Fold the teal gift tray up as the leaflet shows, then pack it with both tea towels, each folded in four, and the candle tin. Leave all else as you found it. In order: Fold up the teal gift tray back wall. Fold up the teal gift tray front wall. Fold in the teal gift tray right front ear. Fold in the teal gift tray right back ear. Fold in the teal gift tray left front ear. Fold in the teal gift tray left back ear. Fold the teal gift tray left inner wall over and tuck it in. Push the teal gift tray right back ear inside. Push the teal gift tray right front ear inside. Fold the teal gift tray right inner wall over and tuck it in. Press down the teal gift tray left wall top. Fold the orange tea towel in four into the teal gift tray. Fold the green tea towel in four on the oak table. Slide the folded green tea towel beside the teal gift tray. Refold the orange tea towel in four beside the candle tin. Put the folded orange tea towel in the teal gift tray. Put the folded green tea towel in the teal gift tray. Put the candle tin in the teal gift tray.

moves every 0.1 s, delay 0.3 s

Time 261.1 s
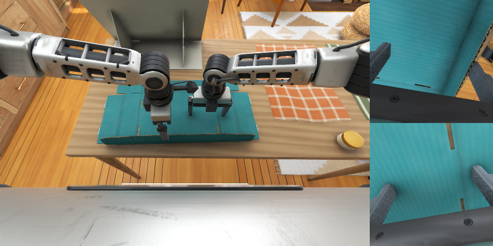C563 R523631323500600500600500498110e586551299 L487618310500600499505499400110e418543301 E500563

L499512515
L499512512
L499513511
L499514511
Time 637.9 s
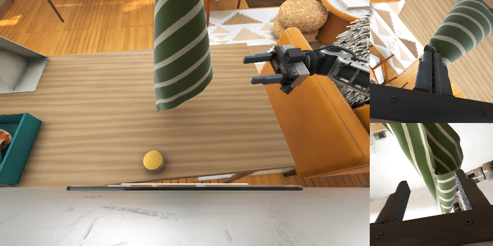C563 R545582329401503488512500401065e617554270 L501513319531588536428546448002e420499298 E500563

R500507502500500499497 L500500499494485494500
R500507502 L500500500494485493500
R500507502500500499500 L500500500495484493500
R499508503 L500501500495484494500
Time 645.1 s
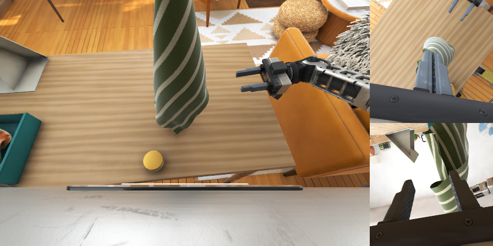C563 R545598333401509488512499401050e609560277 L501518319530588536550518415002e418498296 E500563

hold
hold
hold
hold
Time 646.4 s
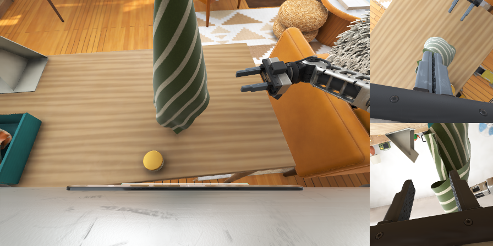C563 R545598333401509488512499401050e609560277 L501518319530588536550518415002e418498296 E500563

hold
hold
R494503499500500499503
R486506498501500499496
R477509495501500498500
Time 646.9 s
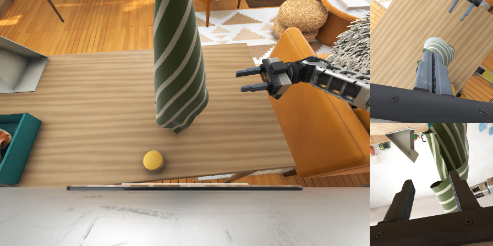C563 R545598333401509488512499401050e609560277 L501518319530588536550518415002e418498296 E500563

R472511494500500497500
R470513494500500497500
R469514494500500497495
R469514493500500497500
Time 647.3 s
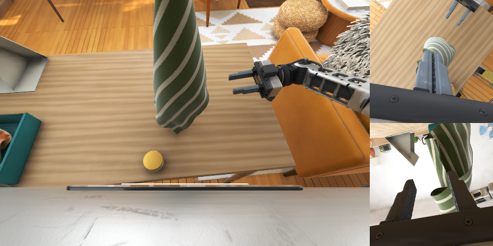C563 R538601332401512488512500401046e608561277 L501518319530588536550518415002e418498296 E500563

R470513494501501497500
R476510495
R483507496500500499500
R491504498
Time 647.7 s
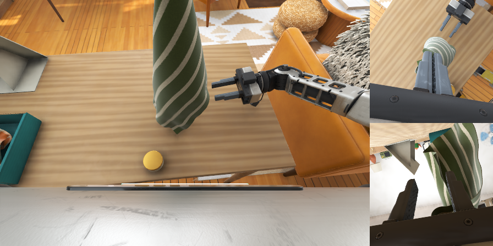C563 R524607329402516488512500401041e605564278 L501518319530588536550518415002e418498296 E500563

R497501500500500499503
hold
hold
R500500500500500500496
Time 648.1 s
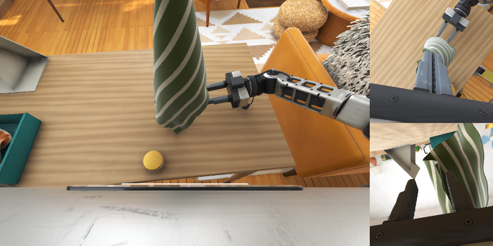C563 R518610328402517488512500401041e602566278 L501518319530588536550518415002e418498296 E500563

hold
hold
hold
R499501499500500503500
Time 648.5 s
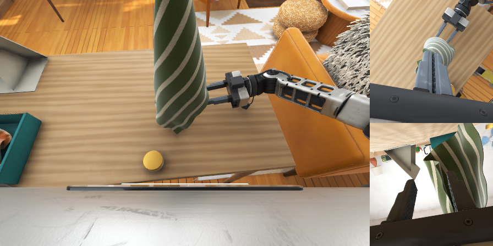C563 R518610328402518488512500401040e602566278 L501518319530588536550518415002e418498296 E500563

R497502497499500505507
R494503495499500508500
R493504494499500510503
R494504494499500509500
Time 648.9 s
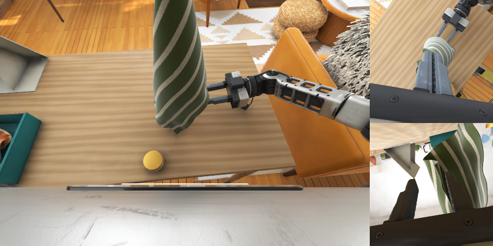C563 R517610328402515488512500401041e602567278 L501518319530588536550518415002e418498296 E500563

R496503496499500507500
hold
R499500500
hold
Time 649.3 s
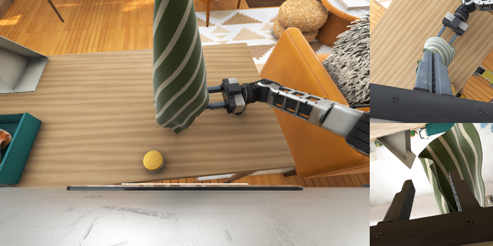C563 R515611325401502488512500401050e598572277 L501518319530588536550518415002e418498296 E500563

hold
hold
R496498500500500500503e501497502
R492495500500500500496e500496503
R488492501
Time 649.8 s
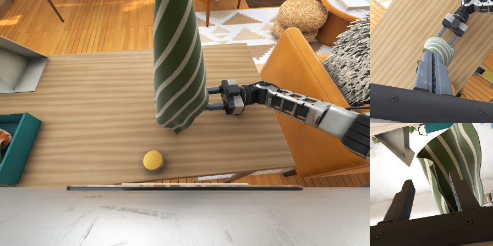C563 R514612325401500488512500401050e596574276 L501518319530588536550518415002e418498296 E500563

R484491500
R481494499
R480497498500500500497
R480499498
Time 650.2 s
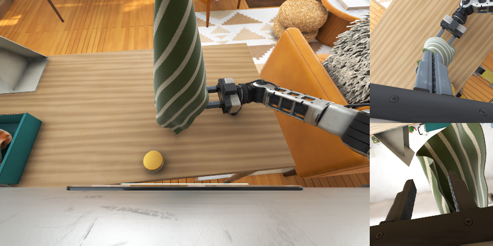C563 R510609325401500488512500401046e596573278 L501519319530588536550518415002e418498296 E500563

R480500498
R483500498
R488500498
R494500499
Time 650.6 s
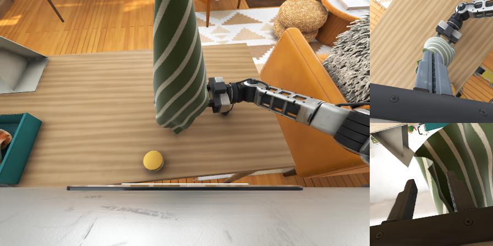C563 R502608324401500488512500401043e593574279 L501519319530588536550518415002e418498296 E500563

R499500500500500500503
hold
R500500500500500500482
hold
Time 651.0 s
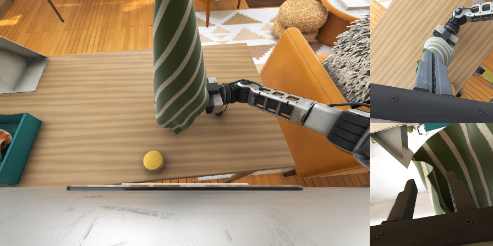C563 R497608324401500488512500401043e591575279 L501519319530588536550518415002e418498296 E500563

R500500500
hold
R500500500500500500486
hold
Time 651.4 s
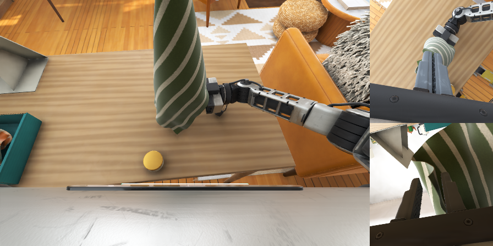C563 R497608324401500488512500401028e591575279 L501519319530588536550518415002e418498296 E500563

hold
hold
R500500500500500500486
hold
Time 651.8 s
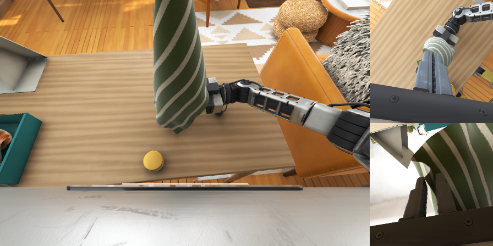C563 R497608324401500488512500401014e591575279 L501519319530588536550518415002e418498296 E500563

hold
hold
hold
hold
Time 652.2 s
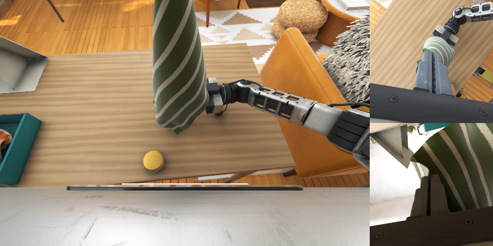C563 R497608324401500488512500401002e591575279 L501519319530588536550518415002e418498296 E500563

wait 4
R511498501501500497500 L499503500501506503500
R522497503501500493500 L498506501502512506500
R526496503501500492500 L498507501502514507500
R525495503501500492500 L498506501502514507500
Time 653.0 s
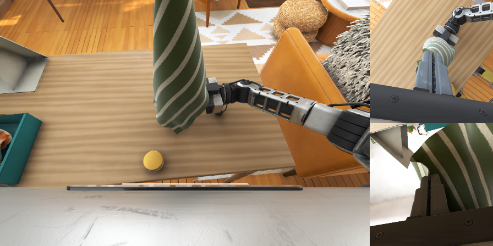C563 R498608324401501488512500401002e591575279 L501519319530588536549518415002e418498296 E500563

R526496503501500492500e521480500 L498506500503514507500
R526495503501500492500 L498507500503514507500
R526496503501500492500 L497507501502514507500
R526496503501500492500 L497507501502514506500
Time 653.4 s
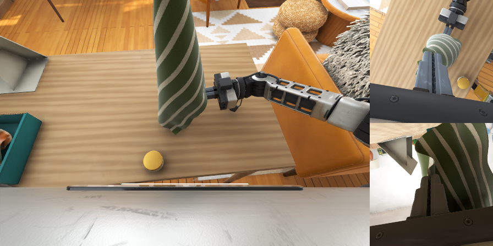C563 R509606325402513489512500401002e599569278 L500521319528590533527525407002e418500297 E500563

R526496503501499492500 L497507501503514506500
R525495504500499491500 L497507501503514507500
R524493504500500491500 L498507501502515507500
R523492504501500491500 L498507502501516506500e499501500
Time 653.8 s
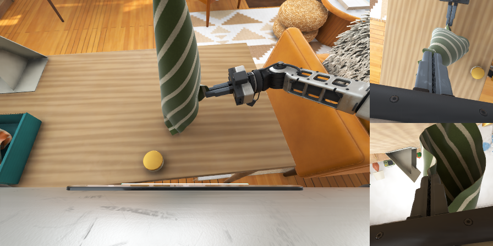C563 R520604327404525489511500401002e607560278 L499524320526592531505531405002e418502298 E500563

R523491503501500491500 L498507502501516506500e501502501
R522491503501500491500 L498507502501515506500e501504502
R522491504501500491500 L499508501501515506500
R523491504501500491500 L498508501501516506500
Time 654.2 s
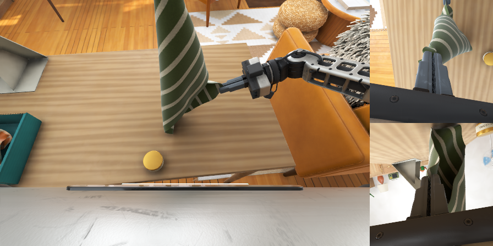C563 R531601328408538489512499401002e613553276 L498528320524593527480532408002e418503299 E500563

R523490503501500491500 L497507501501516506500
R522490503501499491500 L497507502501516506500
R522490503501499490500 L498507502502516506500
R522491504501500490500 L498508502502516506500
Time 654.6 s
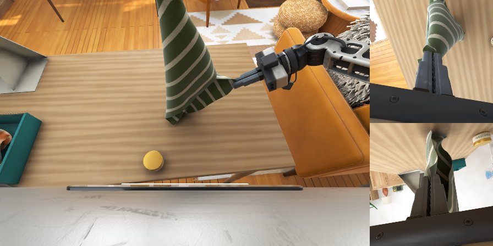C563 R541597330414551490511500401002e617546275 L497531321521595523456531416002e419505300 E500563

R523490503501500491500 L498507501501516506500
R523490503501500491500 L498507502501516506500
R520489503501500491500 L498508502500516506500
R517487502501500491500 L498508502500516505500
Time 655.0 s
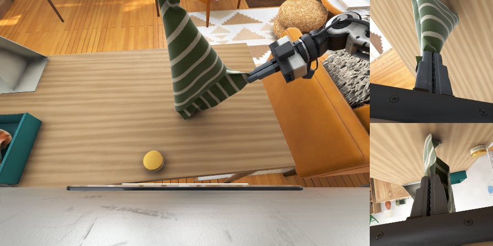C563 R550593331423563491512499401002e620540273 L496534322518596521434527430002e419507300 E500563

R517486502501500491500 L498507502500516504500
R517485502501500491500 L498507502500516504500
R517486502501500491500 L498507501499517504500
R517486502501500491500e502487499 L498508501499517504500e501502501
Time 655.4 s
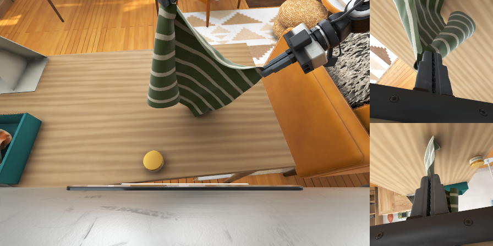C563 R559588332432573492511499401002e622535271 L495538323515597517417522448002e420509301 E500563

R516486502501500491500 L498508502500517504500
R517486502501500491500 L498507502500517504500
R517486502500500491500 L498507502500516505500
R517485502500500491500 L498508502500516505500
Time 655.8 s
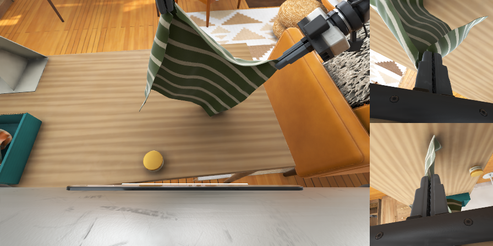C563 R567581333442581493511500401002e623530270 L494541323513598512406516471002e421511302 E500563

R517485502501499490500 L498508501499517504500
R516485502501500490500 L498508501499517504500e502497500
R513486502501500491500 L498508502499516503500e499492498
R509486501501500491500 L499507501499516502500e500496499
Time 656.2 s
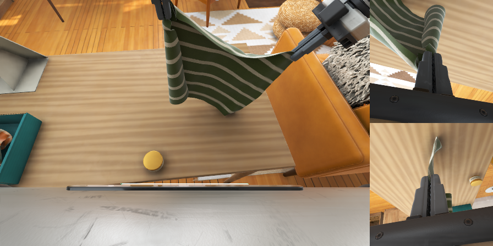C563 R574575334454589494511499401002e624526269 L493544324509599509401509495002e422513303 E500563

R507486500501500491500 L499507501499516502500
R506485500501500491500 L499508501499516503500
R506485501501500492500 L499508501499516502500
R507486501501500492500 L499508500498516502500
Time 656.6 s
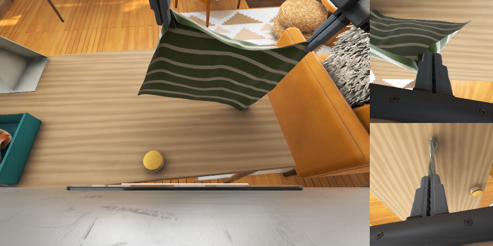C563 R579568335467594496511499401002e623523270 L493547324506600506402505520002e422511303 E500563

R507486501501500491500 L498508501498516502500
R506485501501500491500 L498508501499516502500
R506485500500500491500 L498508501499516502500
R506486500500500492500 L499507501499515502500
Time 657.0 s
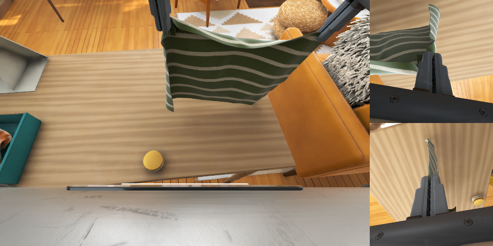C563 R582562335479598497511499401002e623520271 L492551325504600502410502543002e423514303 E500563

R504491501500500495500 L499504501499509502500
hold
hold
hold
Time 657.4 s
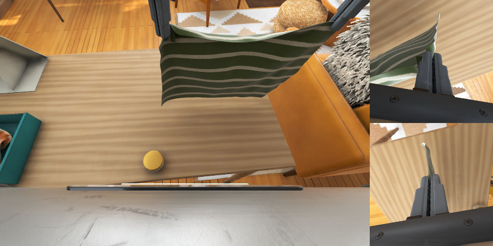C563 R585556335491600498510499401002e621517273 L492554325501600500421501562002e424516304 E500563

hold
hold
hold
hold
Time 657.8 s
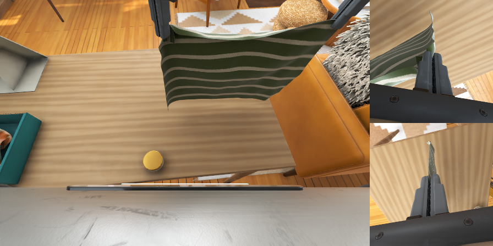C563 R585556335492600498510499401002e621516273 L491554325500600500422501562002e424516304 E500563

hold
hold
hold
hold
